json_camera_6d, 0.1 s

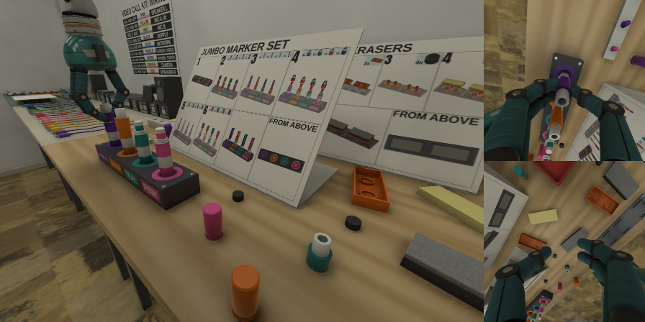R 313 -104 137, 1 91 42, 2 42 -91, 39, tips 0 -29 145, 12 28 146, -12 28 146. L -305 -110 448, 1 91 41, 50 -36 79, 16, tips 0 17 145, 12 -15 145, -12 -17 146. Base. Head 40 25. Camera 204, 0 -91 -42
{"right": {"position": [0.313, -0.104, 0.137], "rotation": [1.000, -0.012, 0.012, 0.015, 0.415, -0.910], "gripper": 0.039, "thumb": [0.000, -0.029, 0.145], "index": [0.012, 0.028, 0.146], "middle": [-0.012, 0.028, 0.146]}, "left": {"position": [-0.305, -0.110, 0.448], "rotation": [-0.864, -0.203, 0.460, 0.503, -0.360, 0.786], "gripper": 0.016, "thumb": [0.000, 0.017, 0.145], "index": [0.012, -0.015, 0.145], "middle": [-0.012, -0.017, 0.146]}, "base": [0.000, 0.000, 0.000], "head": [0.697, 0.429]}

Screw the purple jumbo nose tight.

{"right": {"position": [0.313, -0.104, 0.136], "rotation": [1.000, -0.012, 0.012, 0.015, 0.416, -0.909], "gripper": 0.039, "thumb": [0.000, -0.028, 0.145], "index": [0.012, 0.027, 0.146], "middle": [-0.012, 0.028, 0.146]}, "left": {"position": [-0.304, -0.109, 0.447], "rotation": [-0.526, -0.351, 0.775, 0.851, -0.223, 0.476], "gripper": 0.001, "thumb": [0.000, 0.004, 0.140], "index": [0.012, -0.007, 0.143], "middle": [-0.012, -0.005, 0.142]}, "base": [0.000, 0.000, 0.000], "head": [0.695, 0.429]}
